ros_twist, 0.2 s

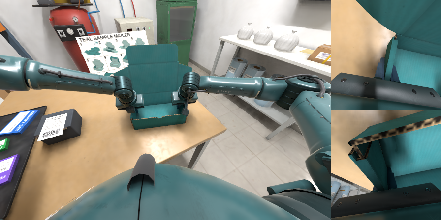R 515 -153 23, 38 1 -92, -1 100 1, 9. L 517 83 24, 37 0 -93, 0 -100 0, 9. Base. Camera 109 -12 433, 68 -11 -72, -15 -99 0

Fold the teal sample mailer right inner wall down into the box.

right_twist: {linear: {x: -0.004, y: -0.005, z: 0.015}, angular: {x: 0.00, y: 0.00, z: 0.00}}
right_gripper: {position: 0.024}
left_twist: {linear: {x: -0.007, y: 0.001, z: 0.015}, angular: {x: 0.00, y: 0.00, z: 0.00}}
left_gripper: {position: 0.024}
cmd_vel: {linear: {x: 0.000, y: 0.000}, angular: {z: 0.00}}
